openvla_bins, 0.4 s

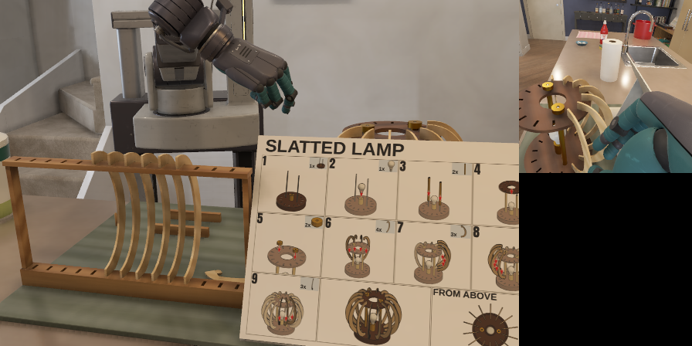R 35 -120 998, 35 66 66, 80 15 -58, 14, tips 15 33 122, 23 62 123, 6 62 123, -9 31 78, -18 32 71. Base. Camera 1412, -3 -95 -30

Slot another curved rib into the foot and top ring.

117 129 121 106 122 132 37 128 128 128 128 128 128 128 128 128 128 128 128 128 128 128 128 128 128
